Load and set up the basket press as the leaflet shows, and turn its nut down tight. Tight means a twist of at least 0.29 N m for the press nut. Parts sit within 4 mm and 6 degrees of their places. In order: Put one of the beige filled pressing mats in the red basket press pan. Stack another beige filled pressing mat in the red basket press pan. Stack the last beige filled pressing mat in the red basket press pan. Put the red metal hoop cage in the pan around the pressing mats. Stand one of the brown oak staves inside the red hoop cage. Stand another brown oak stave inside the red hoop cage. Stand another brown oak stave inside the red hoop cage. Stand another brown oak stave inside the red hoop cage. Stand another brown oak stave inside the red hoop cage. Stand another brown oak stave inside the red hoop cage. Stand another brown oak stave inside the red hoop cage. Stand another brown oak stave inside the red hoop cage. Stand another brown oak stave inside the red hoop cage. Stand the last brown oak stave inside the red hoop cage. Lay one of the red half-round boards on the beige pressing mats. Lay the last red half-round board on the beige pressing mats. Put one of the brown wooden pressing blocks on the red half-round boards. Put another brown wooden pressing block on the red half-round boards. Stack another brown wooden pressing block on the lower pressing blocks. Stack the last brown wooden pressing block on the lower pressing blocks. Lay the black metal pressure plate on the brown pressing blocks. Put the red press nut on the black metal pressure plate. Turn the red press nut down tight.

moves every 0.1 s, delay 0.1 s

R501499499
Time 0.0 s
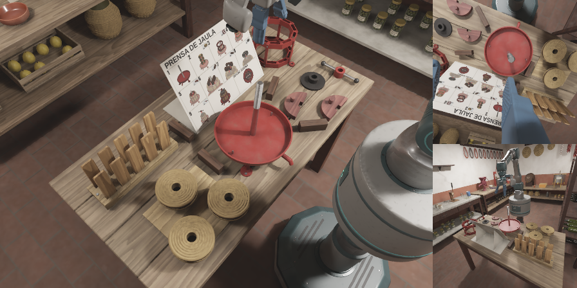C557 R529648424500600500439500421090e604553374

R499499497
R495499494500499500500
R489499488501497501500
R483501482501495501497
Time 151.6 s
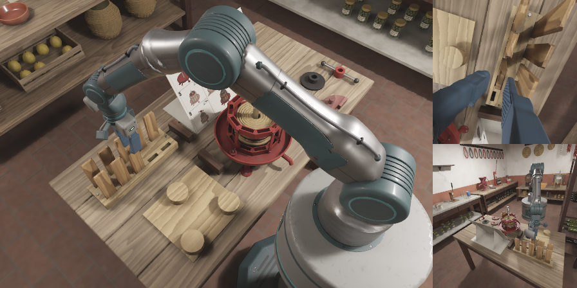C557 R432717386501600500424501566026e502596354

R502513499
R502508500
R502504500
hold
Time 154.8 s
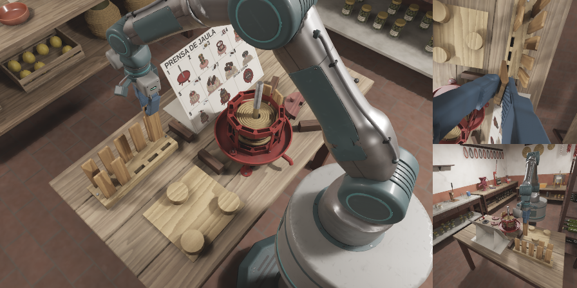C557 R454685398499600500434499576011e523574354

R541478522500510499500
R542480524500510499500
R542481524500510499500
R543483525500510500500
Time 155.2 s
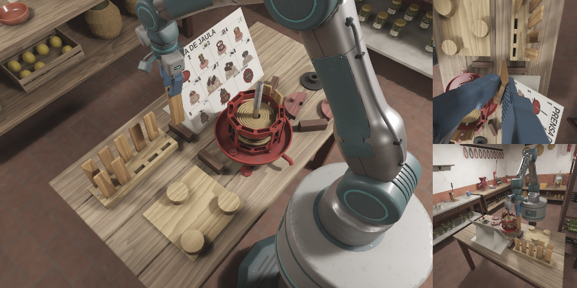C557 R471676408500600500446500584011e535566355

R544485525500510499500
R545487525501510499500
R545489525501510499500
R544490524500510500500
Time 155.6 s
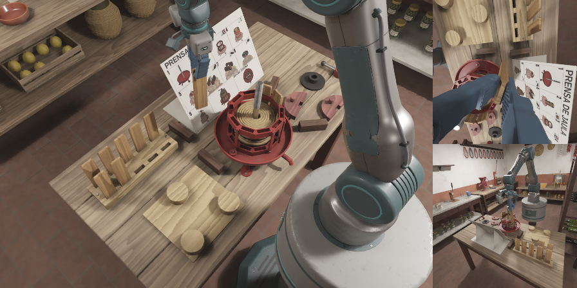C557 R489671419500600500460500591011e546562357

R545492523500509499500
R545494523501508499500
R545496523501507499500
R545500524500506499500
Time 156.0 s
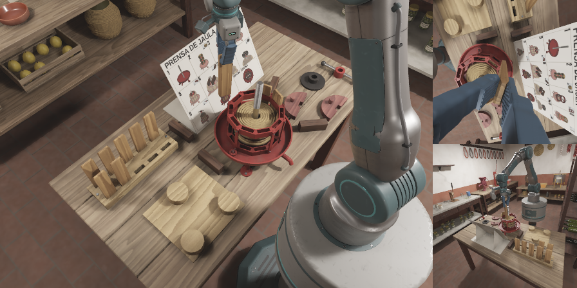C557 R508668430499600500472500596011e554559359

R543504523500505499500
R536508518
R527511512
R516512505
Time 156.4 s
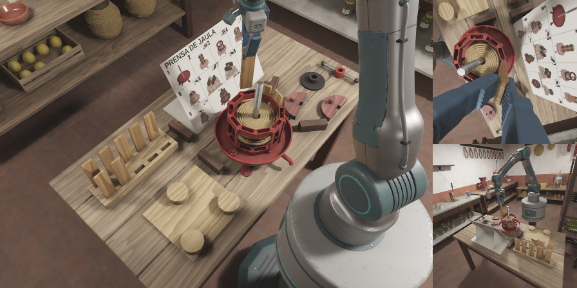C557 R525671439500600499478500597011e560560363

R507510501
R502505499
hold
hold
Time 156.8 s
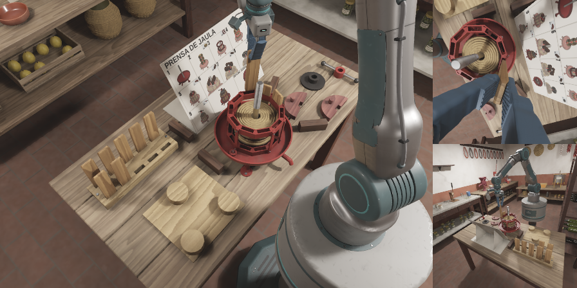C557 R528675440500600500477500597011e561561366

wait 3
R499499497
hold
hold
R500498499500500501500
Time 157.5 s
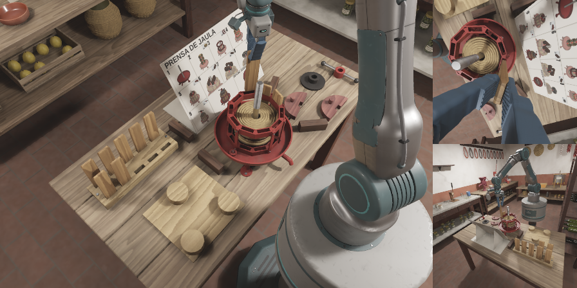C557 R528675440500600500477500597011e561561365

hold
R500499498
R500501497
R499504496
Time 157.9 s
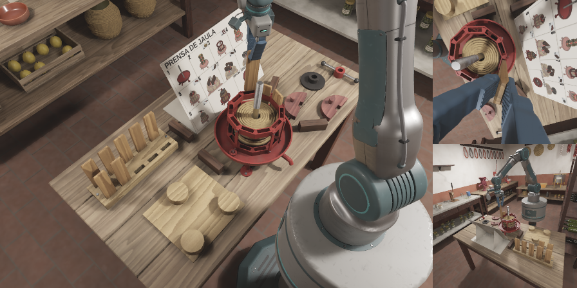C557 R527675440500600500477500597011e561561365

R499506496
R499507497
R500508499
R501511499
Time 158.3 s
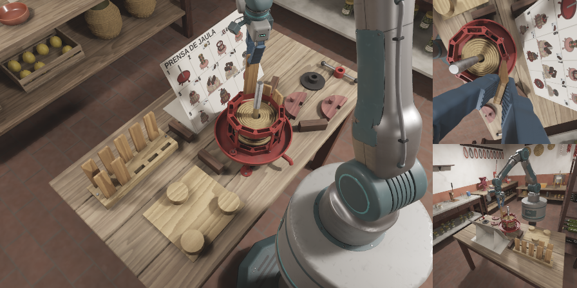C557 R527678439500600500477500597011e560561366

R501516498
R501520497
R501523497
R500525497
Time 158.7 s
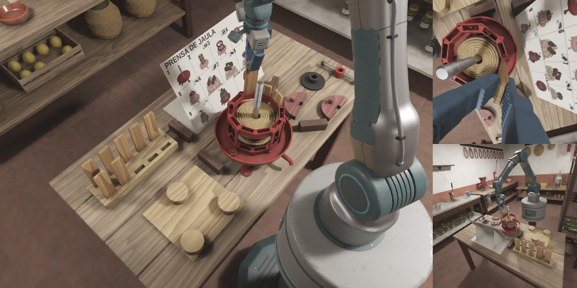C557 R527686439499600500477500597011e559563369

R500525498
R500524498
R501520498
R501516498
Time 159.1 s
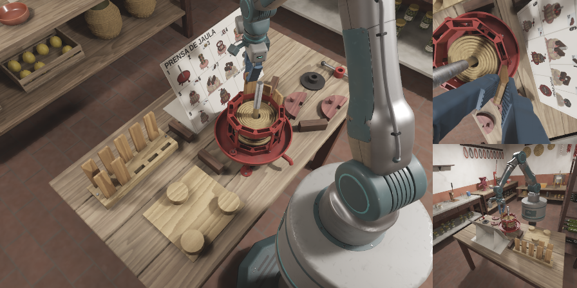C557 R527697439500600500477500597011e557567374

R500512498
R500509498
R500508498
R500508498
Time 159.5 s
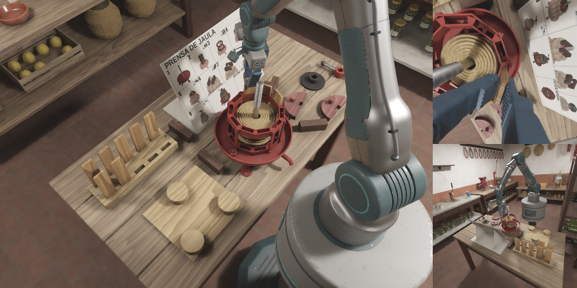C557 R527703439499600500477500597011e555570377

R500508498
R500508498
R501508498
R501506498
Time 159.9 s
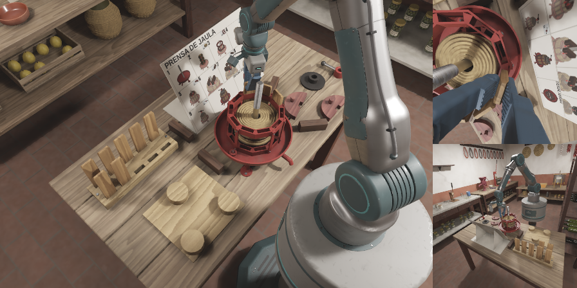C557 R527707439499600500477500597011e554572379

R501503498
R500501498
hold
hold
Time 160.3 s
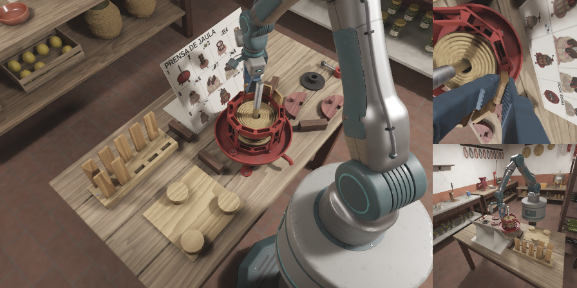C557 R527709439499600500478500597011e554573381

hold
R500499499500500500515
hold
hold
hold
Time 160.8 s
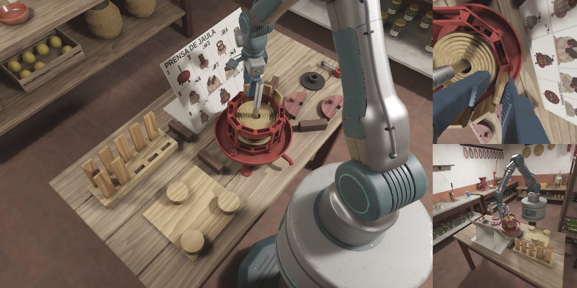C557 R527709439500600500477500597026e554573381

hold
hold
R500493499
R500486500
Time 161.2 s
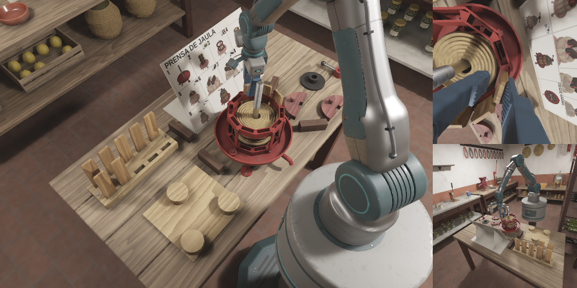C557 R527709439500600500477500597026e554573381

R499476501
R495471500
R479472496500499500500
R462479490500498500500
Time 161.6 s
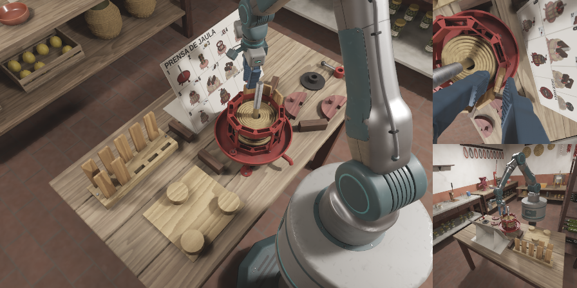C557 R526699439499600500477500597026e555569377

R453487482500496499500
R453492477500494500500
R455496473500493500500
R456498472500492501500
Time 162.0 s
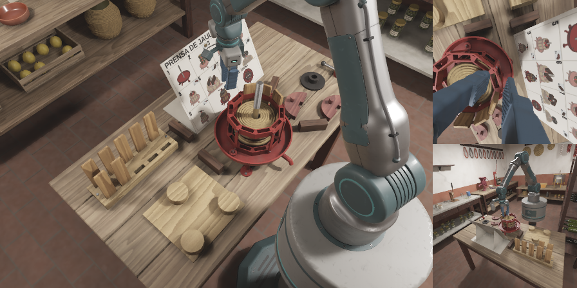C557 R506694432500600500471500596026e548568371

R455500472500491501500
R455502472500490501500
R455503471499490500500
R456502470499490500500
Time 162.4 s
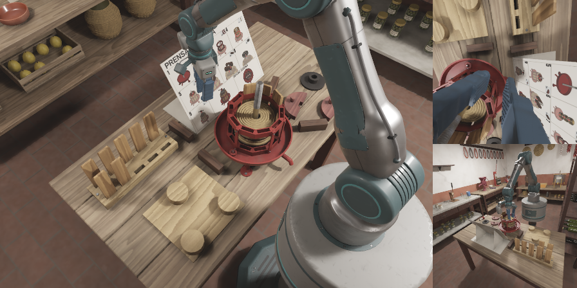C557 R487695420500600501458500591026e539570366

R457503469500490501500
R457505468500489501500
R458506469500489501500
R458506471500490501500
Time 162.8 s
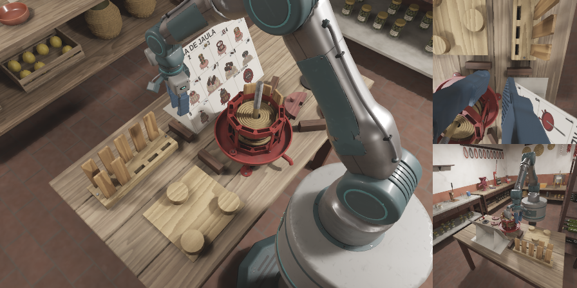C557 R468697407501600500444500583026e529573361

R459506470499490501500
R458508468499491501500
R458510468500491501500
R458511469500492501500
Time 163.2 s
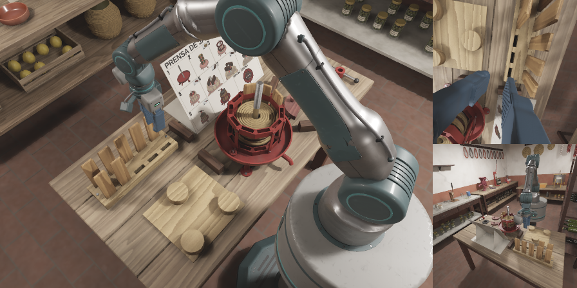C557 R450701394500600500433500574026e518579357

R460511471500493501500
R461512472500494501500
R461515472500495501500
R463519473
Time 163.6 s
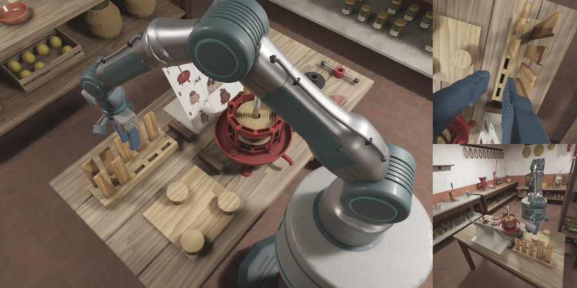C557 R432706381501600501426500567026e507587351

R472525480
R484529488
R495526495
R501520498
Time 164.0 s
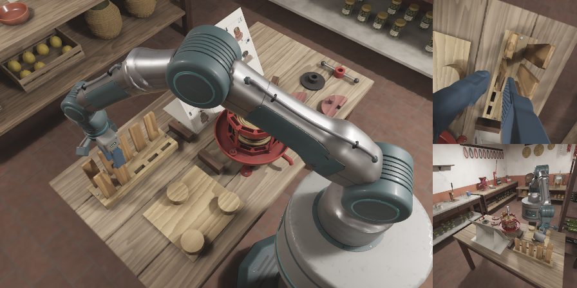C557 R422718374501600501425500566026e498599348

R502513499
R502509500
R501504500
hold
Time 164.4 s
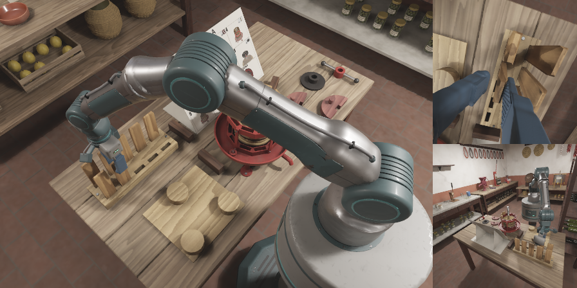C557 R422724373500600500425500566026e496603348

hold
R501498500500499500474
hold
hold
hold
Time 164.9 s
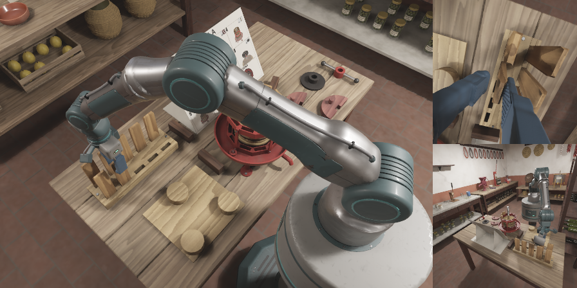C557 R422724373500600500424500566024e495603348

hold
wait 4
R502498501
R503498502
hold
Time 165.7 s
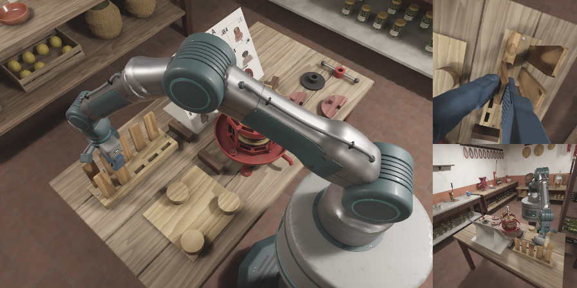C557 R422724373500600500424500566011e495603348

hold
hold
R502493501
R502488501
R502483500
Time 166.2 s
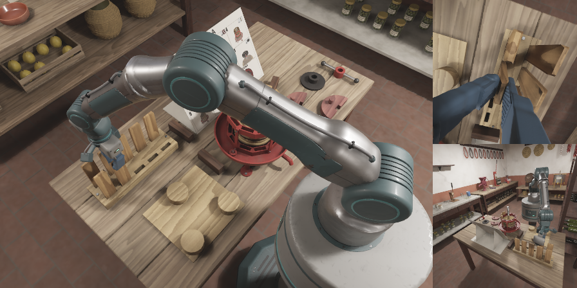C557 R422723374500600500425500566011e496603348

R502481499
R501476499
R502471501
R508464504
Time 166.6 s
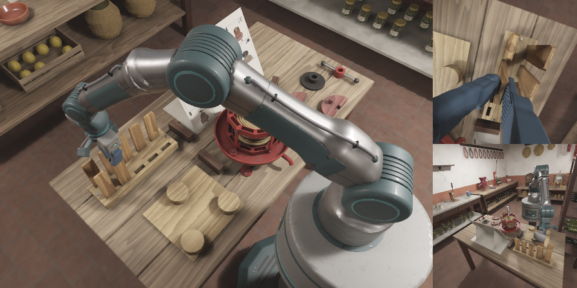C557 R422716373500600500424500566011e498598347

R514458508
R522457513
R528459516
R533463518
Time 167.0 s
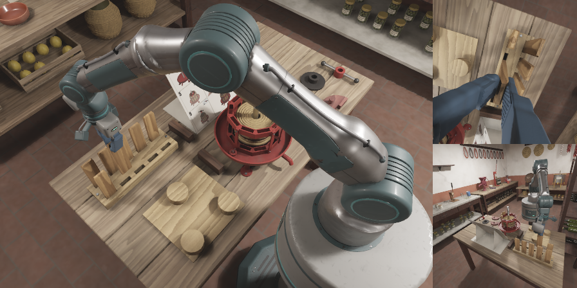C557 R427700377499600501424499566011e506588347

R536467520
R539471522
R540474524
R540476525
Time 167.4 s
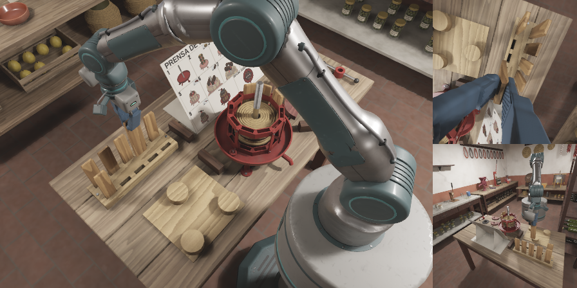C557 R441686385499600500424499565011e518576349

R540477525
R541480524
R542483524
R543485525
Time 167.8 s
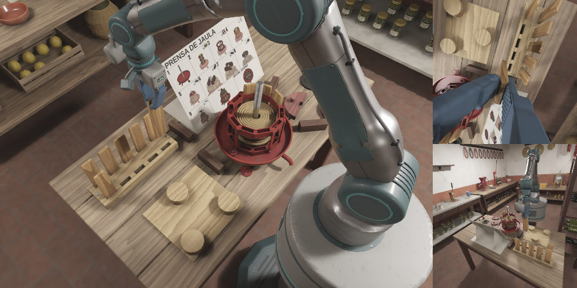C557 R458677396499600500424499566011e530567351

R543485526
R544486526
R544487526
R545489525
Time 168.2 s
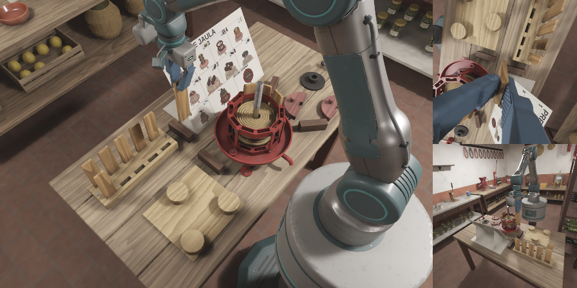C557 R476671407499600500424499565011e541562353

R545491526
R544494526
R543497527
R542501526
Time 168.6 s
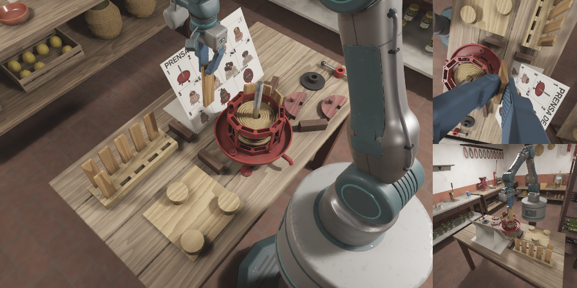C557 R495667419499600500424499565011e551559355

R540504525
R534508521
R526512516
R516513508
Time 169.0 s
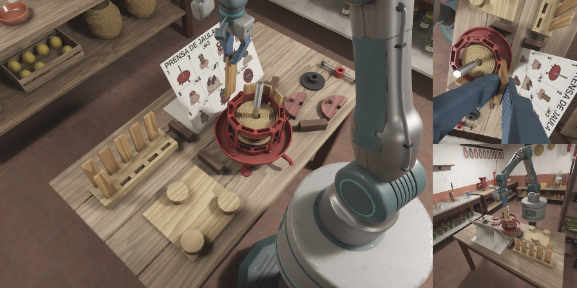C557 R511670430499600500424500566011e556559359

R508511503
R503505499
hold
hold
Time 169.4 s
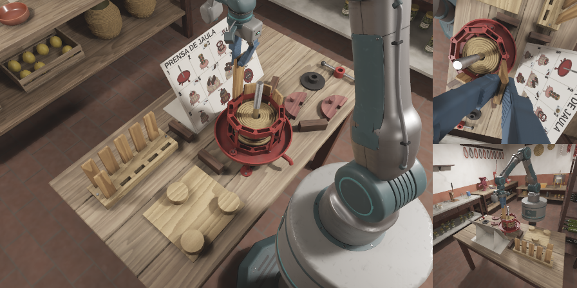C557 R516675433500600500424500566011e557560362

hold
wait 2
R499499498
R498499497
hold
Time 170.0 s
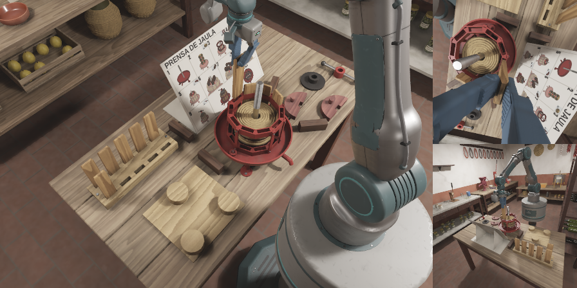C557 R516675433500600500424500566011e557560362

hold
hold
R501501498
R501503498
R501505498
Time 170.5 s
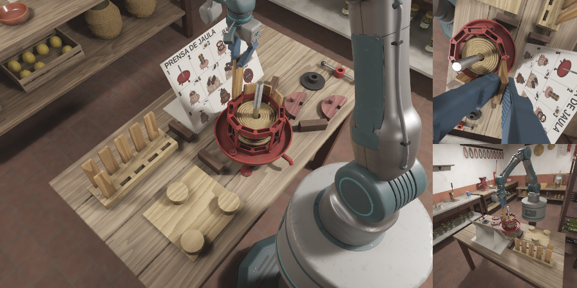C557 R515675432500600500424500566011e557560362

R500507498
R500509498
R500512498
R500516498
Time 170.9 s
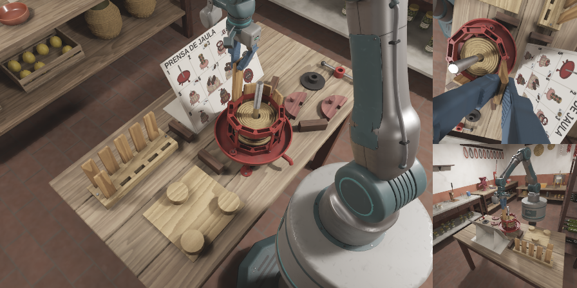C557 R515678432500600500424500566011e556561363

R500520498
R501522498
R502524499
R501525498
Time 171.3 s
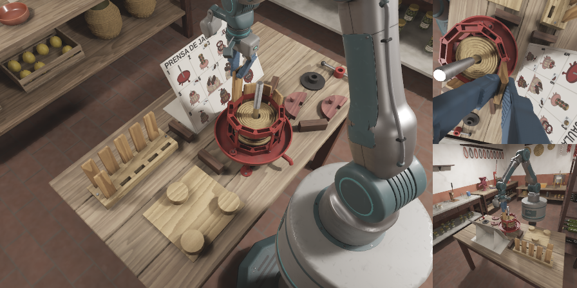C557 R515687432500600500424500566011e554564367

R500525498
R500521498
R501517498
R501512499
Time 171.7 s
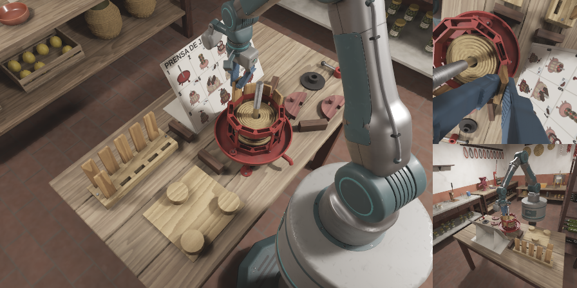C557 R515698432500600500424500566011e551568372

R500509499
R500507499
R500508499
R501509498
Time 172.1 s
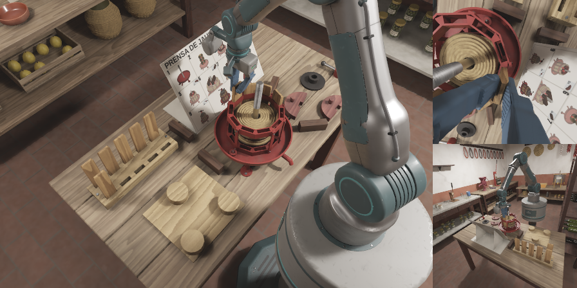C557 R516703432500600500424500566011e549570374

R501509498
R500507499
R500505499
R500503499
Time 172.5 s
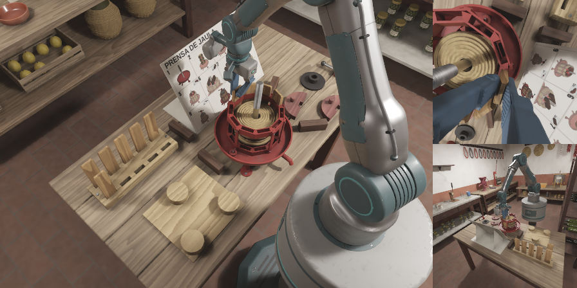C557 R516707432500600500425500566011e548572376

R500501499
R501500499
hold
hold
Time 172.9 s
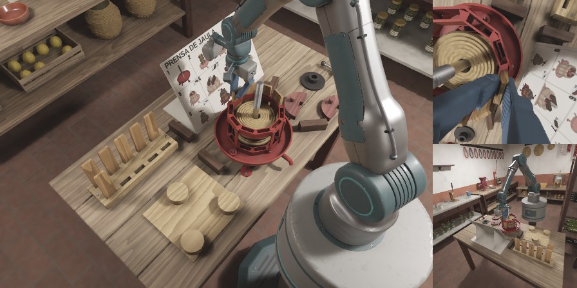C557 R516709432500600500425500566011e548573377

hold
R500499499500500500515
hold
hold
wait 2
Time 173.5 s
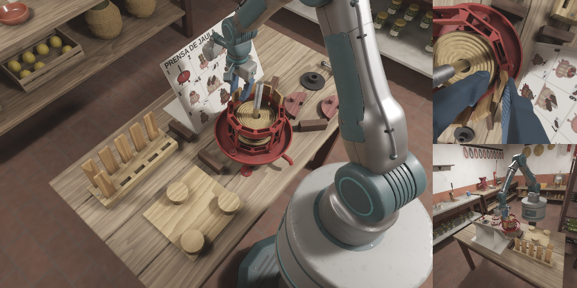C557 R516709432500600500425500566026e548573377

hold
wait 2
R500493499
R499486500
R497476500
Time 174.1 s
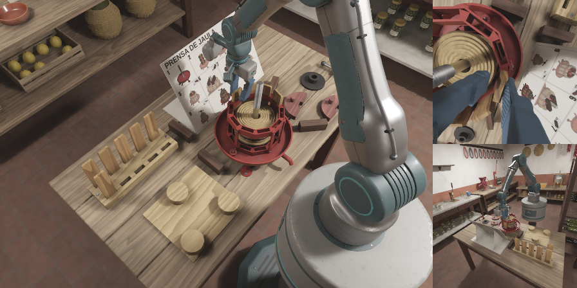C557 R516708432500600500425500566026e548572377

R493470498
R480472490
R466480481
R457488475
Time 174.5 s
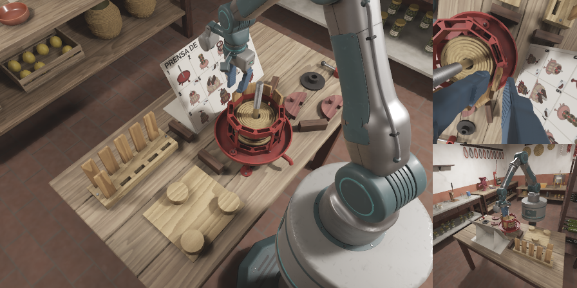C557 R512697431500600500425499566026e549568371

R456494472
R457497470
R457497469
R457499468
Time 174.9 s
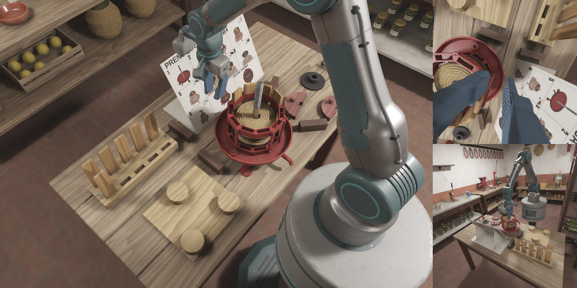C557 R493694420500600500425500566026e541568365

R457501468
R456503468
R456504468
R457504469
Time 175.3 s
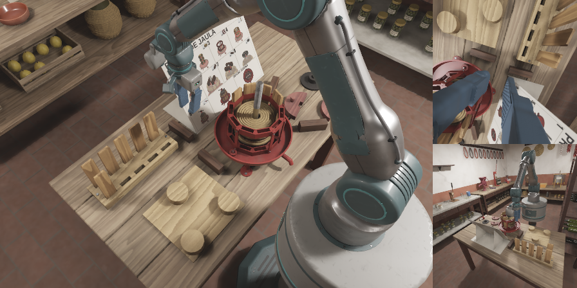C557 R474695406500600501425500566026e532570359

R458504470
R458505470
R458507471
R457508471
